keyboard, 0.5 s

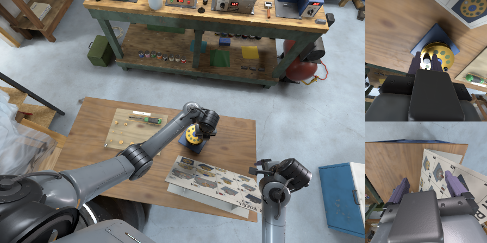R 330 713 38, 0 100 0, 5 0 -100, 94. L 107 808 245, 0 100 -1, -100 0 -2, 29. Base. Camera 912, 0 93 38, 100 0 0

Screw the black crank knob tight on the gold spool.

L> a1 s1 q45
